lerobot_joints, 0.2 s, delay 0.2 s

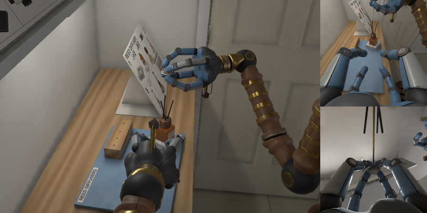R joints 94 -4 -48 130 87 -89 -98, 563 -322 299, 76 65 2, -46 53 71, 23, tips 0 -21 178, 20 0 177, 0 22 177, -23 0 178. L joints 59 74 -118 132 -129 16 -36, 503 -59 186, 21 -89 -41, -62 -44 65, 60, tips 0 40 179, 40 0 179, 0 -40 179, -40 0 179. Torso joints 400. Camera 269 619 787, 27 -80 -53, -94 -33 2
{"right_j1.pos": 94.3, "right_j2.pos": -4.2, "right_j3.pos": -47.6, "right_j4.pos": 130.2, "right_j5.pos": 86.5, "right_j6.pos": -88.9, "right_j7.pos": -97.8, "right_grip.pos": 12, "right_thumb_x.pos": 0.0, "right_thumb_y.pos": -20.5, "right_thumb_z.pos": 177.7, "right_index_x.pos": 20.3, "right_index_y.pos": -0.3, "right_index_z.pos": 177.4, "right_middle_x.pos": -0.1, "right_middle_y.pos": 22.0, "right_middle_z.pos": 177.4, "right_ring_x.pos": -23.0, "right_ring_y.pos": 0.0, "right_ring_z.pos": 177.7, "left_j1.pos": 58.6, "left_j2.pos": 73.8, "left_j3.pos": -117.6, "left_j4.pos": 131.8, "left_j5.pos": -129.4, "left_j6.pos": 15.9, "left_j7.pos": -35.6, "left_grip.pos": 31, "left_thumb_x.pos": 0.0, "left_thumb_y.pos": 39.7, "left_thumb_z.pos": 178.7, "left_index_x.pos": 39.6, "left_index_y.pos": 0.1, "left_index_z.pos": 178.6, "left_middle_x.pos": -0.3, "left_middle_y.pos": -40.3, "left_middle_z.pos": 179.1, "left_ring_x.pos": -39.7, "left_ring_y.pos": 0.0, "left_ring_z.pos": 179.1, "t1.pos": 399.8}

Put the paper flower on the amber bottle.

{"right_j1.pos": 89.6, "right_j2.pos": -5.2, "right_j3.pos": -42.6, "right_j4.pos": 129.4, "right_j5.pos": 86.4, "right_j6.pos": -89.2, "right_j7.pos": -99.5, "right_grip.pos": 10, "right_thumb_x.pos": 0.0, "right_thumb_y.pos": -18.9, "right_thumb_z.pos": 176.7, "right_index_x.pos": 19.3, "right_index_y.pos": -0.2, "right_index_z.pos": 177.0, "right_middle_x.pos": -0.8, "right_middle_y.pos": 20.0, "right_middle_z.pos": 176.4, "right_ring_x.pos": -21.8, "right_ring_y.pos": -0.1, "right_ring_z.pos": 176.9, "left_j1.pos": 58.6, "left_j2.pos": 73.8, "left_j3.pos": -117.7, "left_j4.pos": 131.7, "left_j5.pos": -129.4, "left_j6.pos": 15.8, "left_j7.pos": -35.7, "left_grip.pos": 31, "left_thumb_x.pos": 0.0, "left_thumb_y.pos": 39.7, "left_thumb_z.pos": 178.7, "left_index_x.pos": 39.4, "left_index_y.pos": 0.0, "left_index_z.pos": 178.6, "left_middle_x.pos": -0.5, "left_middle_y.pos": -40.0, "left_middle_z.pos": 179.1, "left_ring_x.pos": -39.6, "left_ring_y.pos": 0.0, "left_ring_z.pos": 179.2, "t1.pos": 400.4}
